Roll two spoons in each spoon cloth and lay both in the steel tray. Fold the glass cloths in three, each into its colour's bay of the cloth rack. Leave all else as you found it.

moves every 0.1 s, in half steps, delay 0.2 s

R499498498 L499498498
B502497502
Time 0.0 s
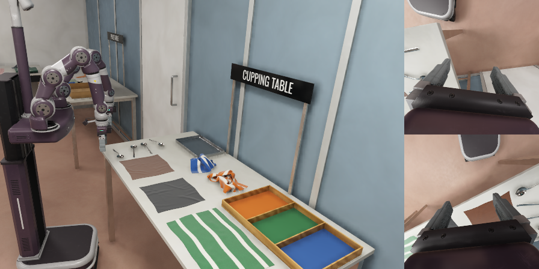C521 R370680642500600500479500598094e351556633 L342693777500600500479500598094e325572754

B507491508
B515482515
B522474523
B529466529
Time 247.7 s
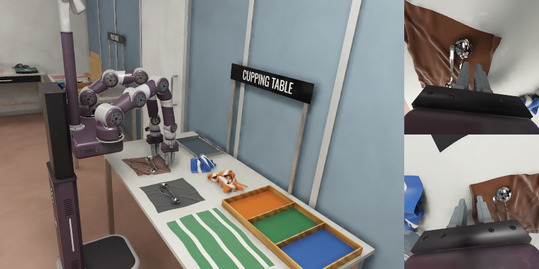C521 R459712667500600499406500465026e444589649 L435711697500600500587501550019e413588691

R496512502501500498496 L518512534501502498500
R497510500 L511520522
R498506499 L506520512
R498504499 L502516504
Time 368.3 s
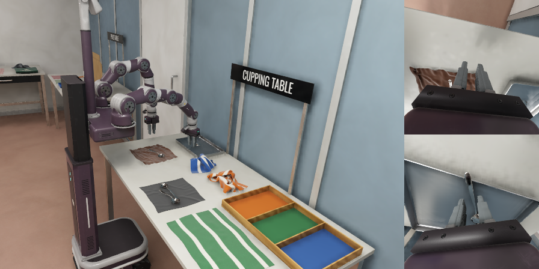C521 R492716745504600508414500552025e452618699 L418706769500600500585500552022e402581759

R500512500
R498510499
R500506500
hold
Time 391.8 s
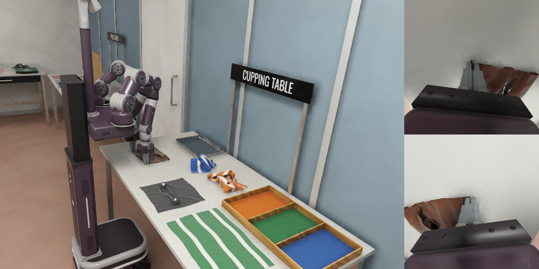C521 R421723683500600500416500446002e429598697 L391723728500600500584500555005e411599731

hold
hold
hold
hold
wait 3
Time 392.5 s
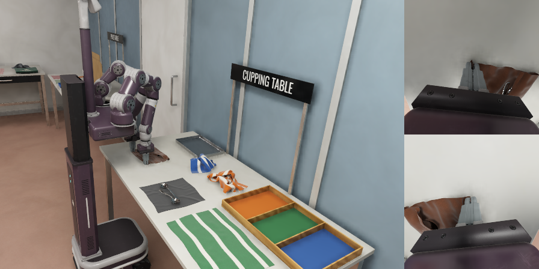C521 R421723682500600500416500446002e429598697 L391723728500600500584500555005e411599731

hold
hold
hold
hold
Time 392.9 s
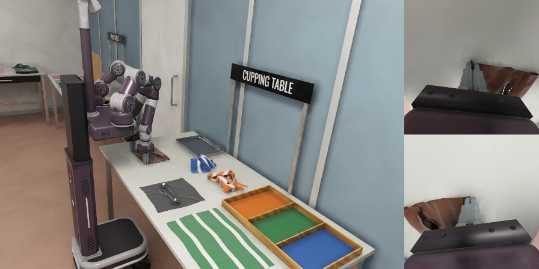C521 R421723683500600500416500446002e429598697 L391723728500600500584500555005e411599731

hold
R503494502 L503496502
R509482504 L507486505
R511468505 L510470507
R511460508 L513462506
R514458512 L516460509
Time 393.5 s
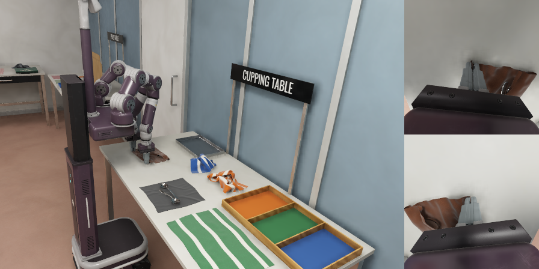C521 R423720683499600500416500446002e430594696 L392721729500600500584500555005e410595732

R517460514 L516460512500498500500
R524466515500498500500 L521464515
R527470514 L524468517
R529470518 L527472517
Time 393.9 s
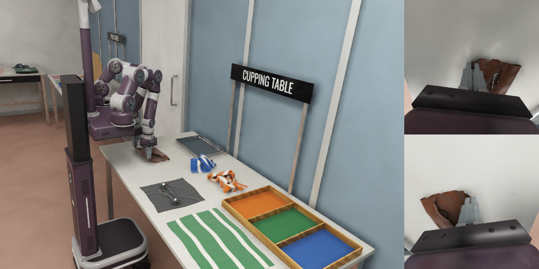C521 R426711686499600500416500446002e431584692 L396712731500600500583500555005e408585734

R529472521 L530474516
R532478520 L532478520
R535484523 L534484524
R537490524 L536492525
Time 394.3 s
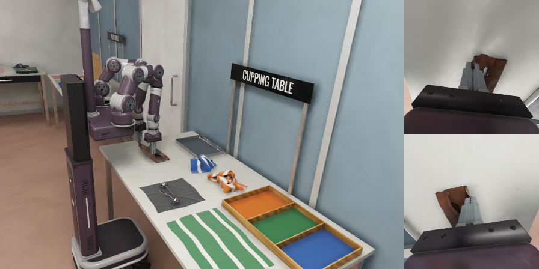C521 R433705690499600500416500445002e433578689 L403706735500600500583500556005e405578736

R537496524500498497500 L535500523
R537502524 L538504522
R535506523500500500500e510514493 L535506523
R535512523 L535510523
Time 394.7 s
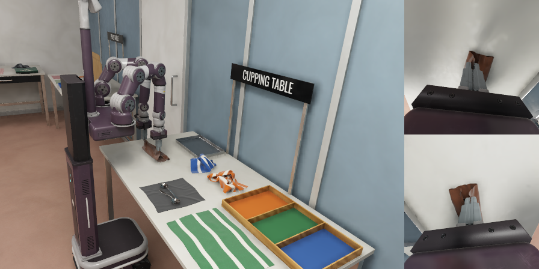C521 R443704696500600500417500445002e436578688 L412705742500600500583500555005e406578740

R535516523 L533516523
R533522519501498498500 L529520521500498500500
R531528519 L528524520
R527530517 L527528517
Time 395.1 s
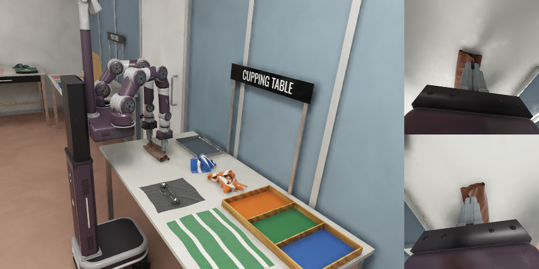C521 R450707701499600500417499445002e440583689 L419708746499600500583501556005e408583743

R524530515 L524530515
R522528513 L521528512
R519524511 L516524512
R513520509500498500500 L513520509
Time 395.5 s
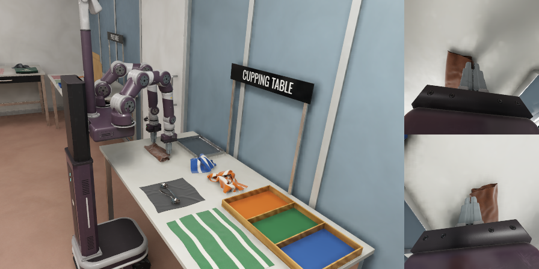C521 R456714705500600500417500444002e444590691 L425715750499600500583501556005e412590745

R509516509 L511516505
R505512506 L508512503
R505508503 L505508503
Re504506501 Le491508499
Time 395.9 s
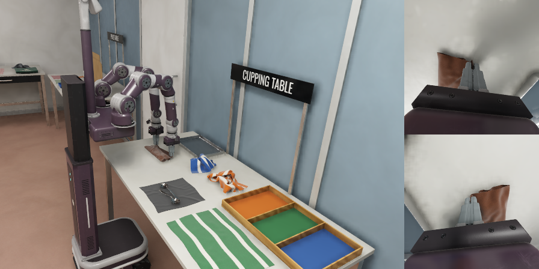C521 R459719707500600500418499443002e445595692 L428719752499600500583501556005e413594746

L500500500
hold
hold
hold
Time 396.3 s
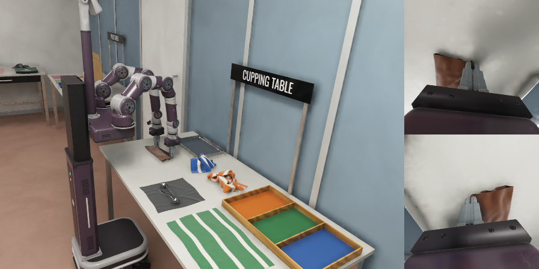C521 R460719708500600500418500443002e446595692 L429720753500600500583500556005e412596746

R504502501 L504500501
R509504504 L506502502
R511504505 L505502503
R511504505501500498514 L505502503501500498508
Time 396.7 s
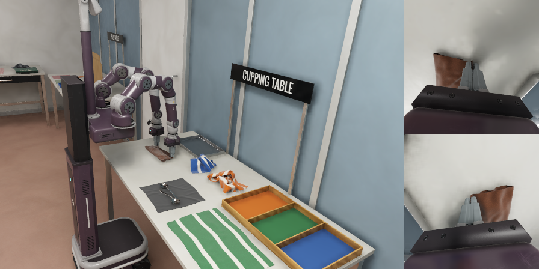C521 R460720708500600500418500443002e446596693 L430721753500600500583500556005e412596746

R508502506501500498510 L506502502
R507500505500500500504 L506500502500500500512
R507496505 L505496503
R508496503 L505494503
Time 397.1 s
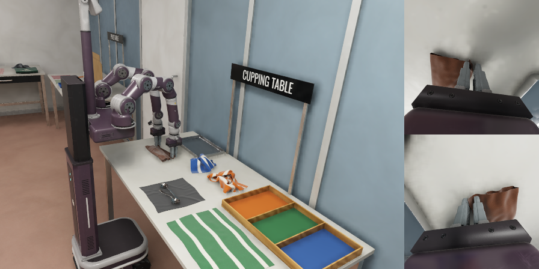C521 R463721710500600500418500443012e447598693 L431721754500600500583500556020e413597746

R504496501
hold
hold
hold
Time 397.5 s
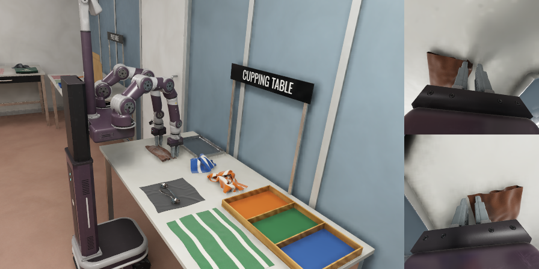C521 R464721710500600500418500443019e448598693 L432721755500600500583500556020e413597747

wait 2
R498490499 L500490500
R498478499500500500505 L499480502500500500505
R497466498 L496468499
R495460494500500500503 L493464495500500500506
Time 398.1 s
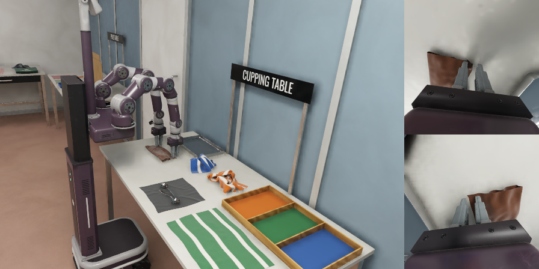C521 R464719710500600500418500443019e447596692 L432720755500600500583500556020e412595747

R482468485 L485468490
R470480476500502500504 L477476484500502500511
R466490471 L469486481
R465496470500502500505 L463494479500502500505
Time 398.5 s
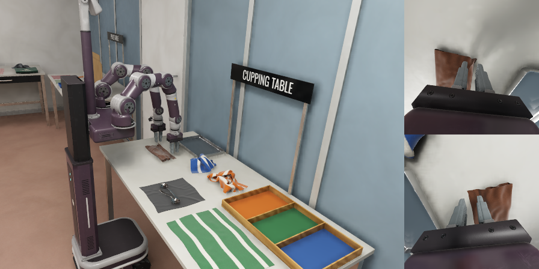C521 R462712708500600500417500444030e445589690 L430713753500600500583500556031e410588745

R465500470 L463500479500504500500
R465502470 L467504481
R468506475 L472508485
R474510482 L476512485
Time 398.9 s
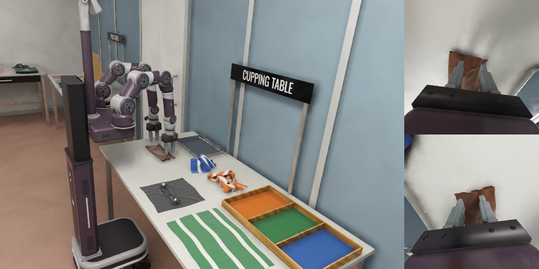C521 R454712702500600500417500445035e442586689 L423712749501600500584499554036e408586743

R484510488 L483512490
R489510492 L490510493
R493504495 L495504497
R497500498
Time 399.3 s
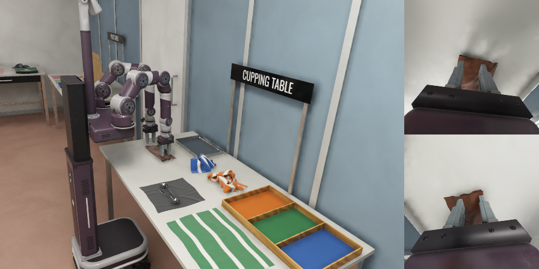C521 R450714698500600500417500445035e442588689 L418715747500600500584500554036e408589743

L498498499
hold
L498500499
R500504500 L498506499
R500512503 L496512499
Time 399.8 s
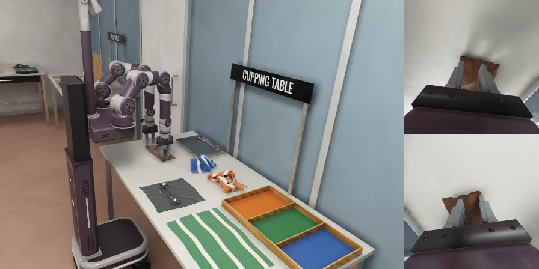C521 R449715698500600500417500445035e442588690 L418715746500600500584500554036e408589743

R500514503 L496514499
R502514501 L497512500
R500514500 L500512500
R499512502 L500512500
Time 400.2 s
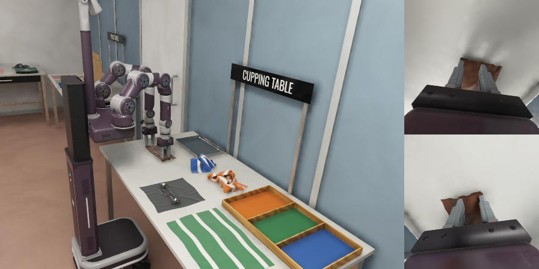C521 R450718698500600500417500445035e443591691 L418719747500600500584500554036e409592743

R499512502 L498512499500502500500
R500514500 L498512499
R500512500 L498510499
R500508500 L498508499
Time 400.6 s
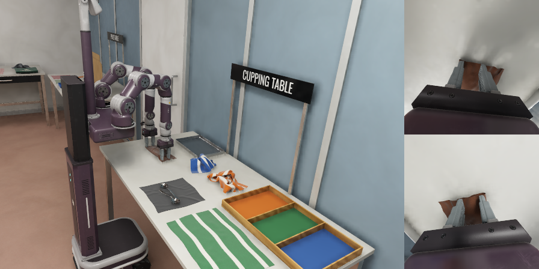C521 R450721699500600500417500445035e443595691 L418721747500600500585500553036e410595744

R498506499 L498506499
R498504499 L498504499
R498502499
hold
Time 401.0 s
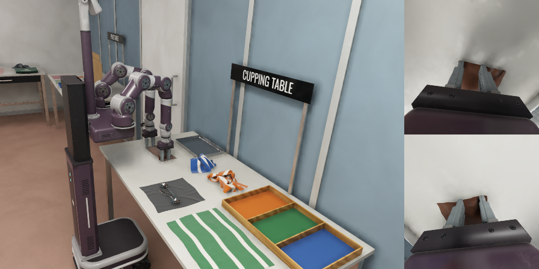C521 R450723699500600500417500445035e444596692 L418723747500600500585500553036e411596744

hold
Re496504492 Le503504502
hold
R498500499500500500493 L498504499500500500493
hold
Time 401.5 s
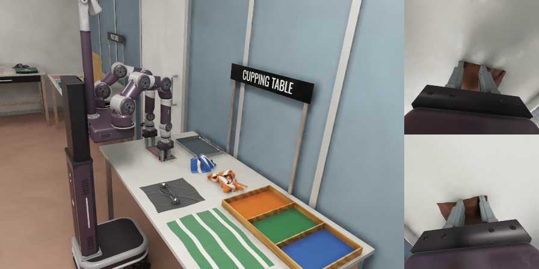C521 R450723699500600500417500445035e443596691 L418723746500600500585500553036e411596744

R498500499500500500496 L498504499500500500490
hold
L497504498e508506503
Le508506503
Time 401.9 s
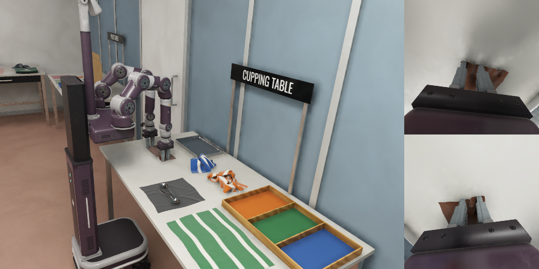C521 R450723699500600501417501445025e443596691 L418723747500600500584500554026e411596744

hold
hold
R498500499500500500504
hold
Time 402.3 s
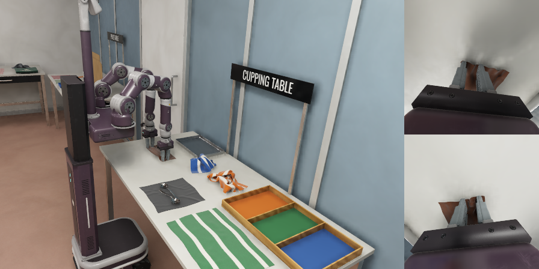C521 R450723699500600500417500445025e443596691 L418723746500600500585500553026e412596744

R500500500500500500497
hold
R500500500500500500496
hold
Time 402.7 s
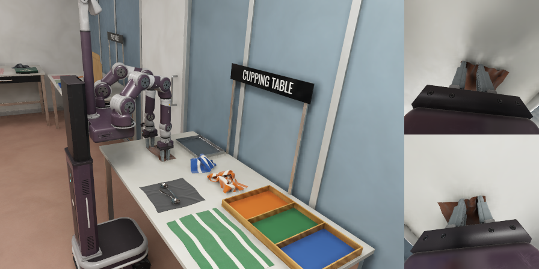C521 R450723699500600500417500445029e443596691 L418723746500600500585500553026e412596744

hold
hold
hold
hold
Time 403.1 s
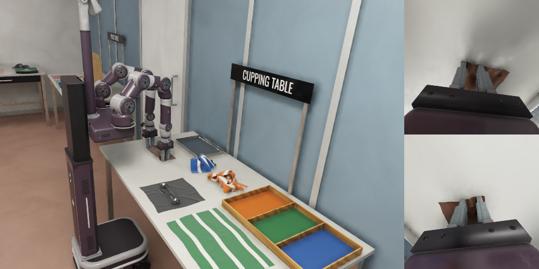C521 R450723699500600500417500445025e443596691 L418723746500600500585500553026e412596744

hold
R498500499500500500504
hold
R500500500500500500496
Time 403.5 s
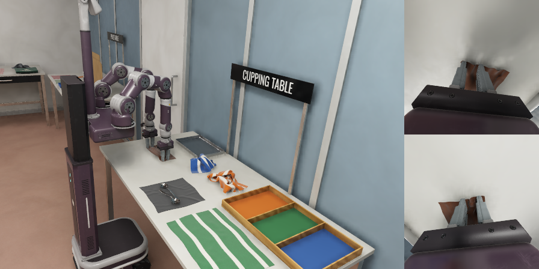C521 R450723699500600500417500445028e443596691 L418723746500600500585500553026e412596744

hold
hold
hold
hold
hold
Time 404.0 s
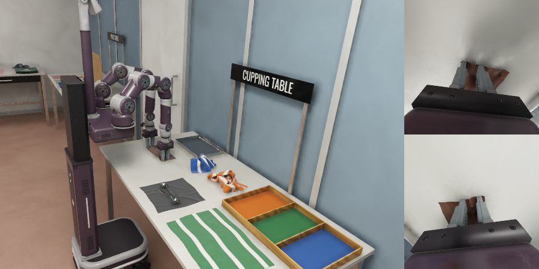C521 R450723699500600500417500445025e443596691 L418723746500600500585500553026e412596744

R498500499500500500504
hold
hold
R500500500500500500496
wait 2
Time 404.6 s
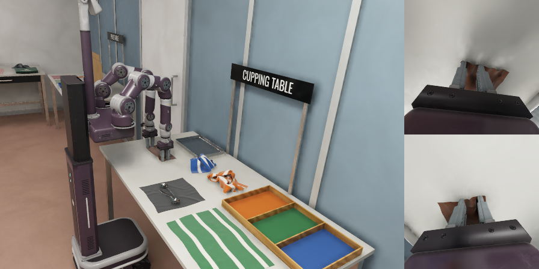C521 R450723699500600500417500445025e443596691 L418723746500600500585500553026e412596744

hold
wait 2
R498500499500500500504
hold
R500500500500500500496
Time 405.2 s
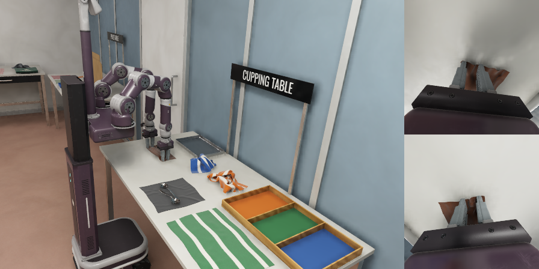C521 R450723699500600500417500445029e443596691 L418723746500600500585500553026e412596744

hold
hold
hold
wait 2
R498500499500500500504
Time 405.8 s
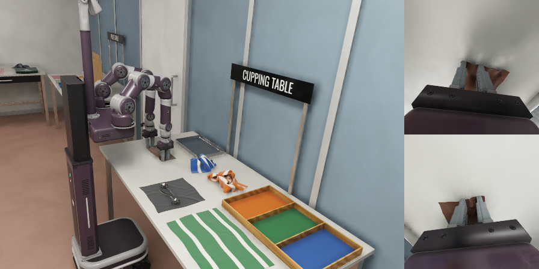C521 R450723699500600500417500445025e443596691 L418723746500600500585500553026e412596744

hold
R498500499500500500497
hold
hold
hold
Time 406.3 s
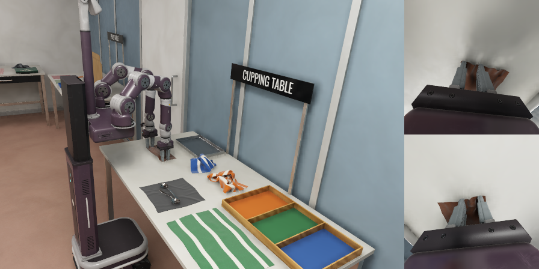C521 R450723699500600500417500445026e443596691 L418723746500600500585500553026e412596744

hold
hold
R500500500500500500493 L498504496500500500492
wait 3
R497500500500500500495 L497504498500500500496
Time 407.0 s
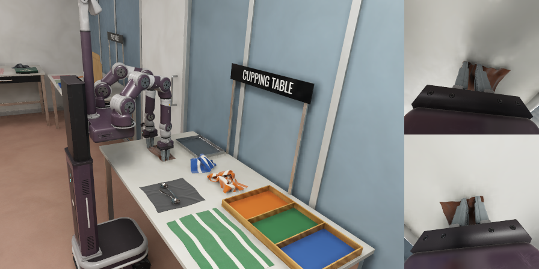C521 R450723699500600500417500445019e443596691 L418723746500600500585500553018e412596744

hold
hold
L498504499
R498500499500500500496 L498504499499500502495
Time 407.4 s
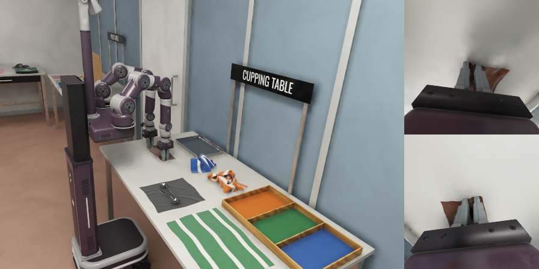C521 R450723699500600500417500445014e443596691 L418723746501600500585499553015e412596744

hold
L497504498
L498504496500500500500
R498500499500500500497 L498504496500500500496
